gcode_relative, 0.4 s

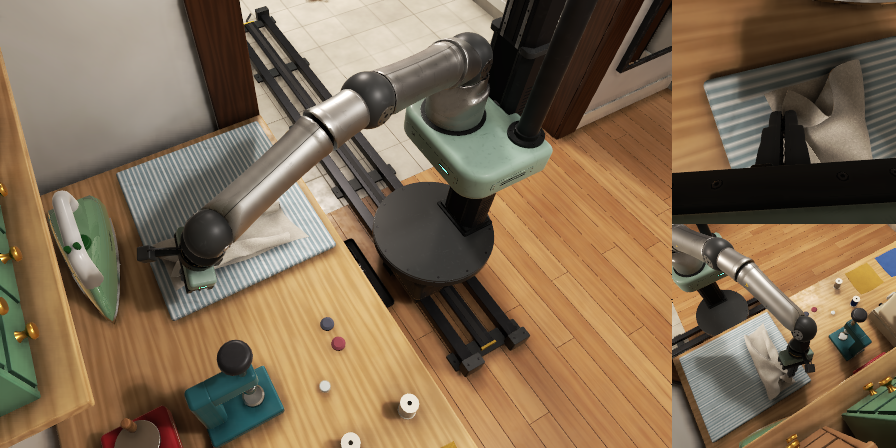R 787 147 52, 28 -35 -89, -18 -93 31, 2. Camera 753 709 916, -26 -50 -82, -88 48 -1

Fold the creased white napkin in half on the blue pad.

G91 G1 X4.6 Y11.7 Z-18.4 A-2.5 B-1.0 C2.6 S0.0
